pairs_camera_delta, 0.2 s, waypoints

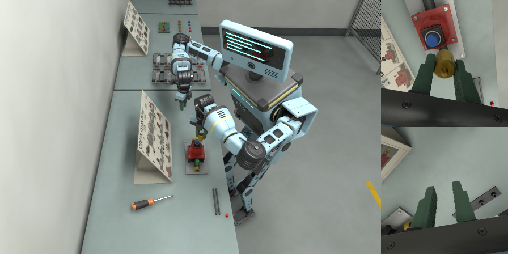R -43 -117 1733, -4 71 71, 43 -63 65, 23. L 52 41 1474, -4 71 71, 90 34 -28, 27. Base. Camera 1260, 4 -71 -70

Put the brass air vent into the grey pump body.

R: position x=+0 y=+0 z=+0 rotation rx=-0.1 ry=+0.0 rz=+0.0 | L: position x=-12 y=-39 z=+35 rotation rx=+0.2 ry=-3.9 rz=-3.9 grip=-9 | base forward=+0 left=+0 turn_left=+0.0
